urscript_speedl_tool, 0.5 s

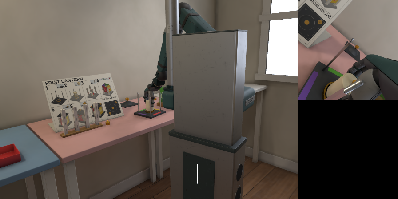R -16 368 1389, -5 100 7, -53 -9 84, 44, tips 15 14 124, 21 72 125, 4 72 125. Base. Camera 437, -1 24 97, 100 4 0

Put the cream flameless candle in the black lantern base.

speedl(in_tool([0.003, 0.001, 0.019, 0.00, 0.00, 0.00]), a=5)
rq_move(178)
set_thumb([0.000, 0.000, 0.000])
set_index([0.000, 0.000, 0.000])
set_middle([0.000, 0.000, 0.000])
set_base([0.000, 0.000, 0.000])
